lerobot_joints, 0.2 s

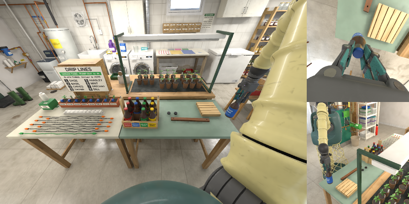R joints 158 31 -59 95 5 -47 50, 391 -894 1048, 0 1 -100, 88 -47 0, 27. Torso joints 654. Base. Camera 128 -69 1516, 70 -33 -63, -44 -90 -2
{"j1.pos": 158.1, "j2.pos": 31.3, "j3.pos": -59.5, "j4.pos": 95.3, "j5.pos": 5.4, "j6.pos": -46.8, "j7.pos": 50.2, "grip.pos": 24, "t1.pos": 654.4, "forward.pos": 0.0, "left.pos": 0.0, "turn_left.pos": 0.0}

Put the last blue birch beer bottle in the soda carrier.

{"j1.pos": 158.6, "j2.pos": 24.5, "j3.pos": -60.4, "j4.pos": 98.1, "j5.pos": 8.6, "j6.pos": -49.8, "j7.pos": 49.6, "grip.pos": 0, "t1.pos": 654.2, "forward.pos": 0.0, "left.pos": 0.1, "turn_left.pos": 0.0}
